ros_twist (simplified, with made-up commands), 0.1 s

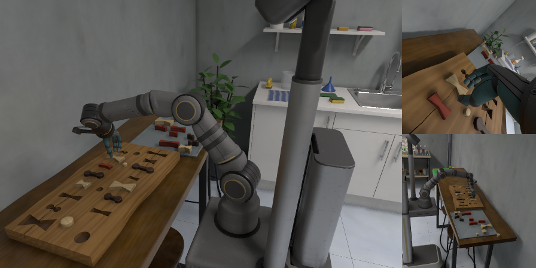R 551 -85 82, 0 0 -100, 7 -100 0, 26, tips 13 20 105, 20 58 105, 5 58 106. Base. Camera -10 666 580, 25 -87 -43, -96 -28 1

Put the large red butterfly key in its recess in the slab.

twist: {linear: {x: -0.064, y: -0.224, z: -0.003}, angular: {x: 0.00, y: 0.00, z: 0.00}}
gripper: {position: 0.026}
thumb: {thumb_x: 0.000, thumb_y: 0.000, thumb_z: 0.000}
index: {index_x: 0.000, index_y: 0.000, index_z: 0.000}
middle: {middle_x: 0.000, middle_y: 0.000, middle_z: 0.000}
cmd_vel: {linear: {x: 0.000, y: 0.000}, angular: {z: 0.00}}
